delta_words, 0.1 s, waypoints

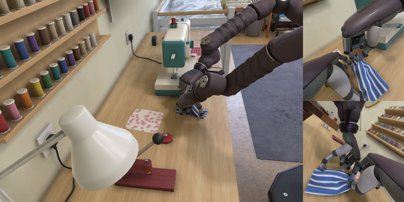R 109 623 937, -33 92 -20, -66 -37 -65, 0, tips 15 36 139, 16 50 140, 7 37 65, -9 36 57, -23 35 52. L 124 659 883, 11 97 19, 86 0 -51, 56, tips 16 8 140, 15 -92 141, 7 -35 79, -9 -33 69, -22 -32 62. Camera 674, -5 55 84, 100 8 0

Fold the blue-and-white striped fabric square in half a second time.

R right 4 up 8 near 4 tipaway 0 open 1t501510497i502490495m500500500r500500500l500500500 L right 4 down 4 near 2 tipaway 1 tipright 1 open 15t499513499i499486500m500500501r500500501l500501501
